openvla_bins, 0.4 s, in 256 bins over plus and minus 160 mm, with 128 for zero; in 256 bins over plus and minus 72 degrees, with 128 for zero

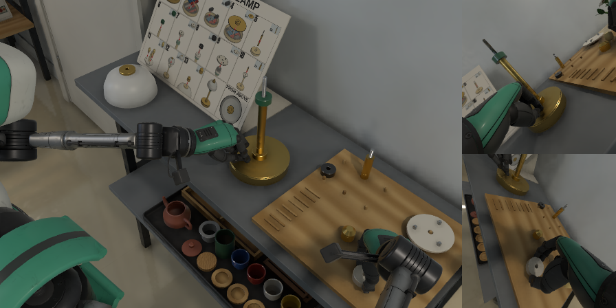R 241 213 855, -1 71 70, 17 -69 70, 36, tips 15 20 124, 24 70 126, 7 70 125, -10 40 64, -21 39 57. L 23 15 1046, 47 47 75, -80 59 12, 0, tips 9 -54 119, 16 -58 127, 6 -44 70, -10 -42 61, -21 -40 56. Base. Camera 770, 1 -71 -71

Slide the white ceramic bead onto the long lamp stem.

127 122 124 128 128 128 54 128 128 128 128 127 128 127 127 128 128 128 125 128 129 126 128 128 128 128 128 128 1 128 128 128 128 128 128 128 128 128 128 128 128 128 128 128 128 128 128
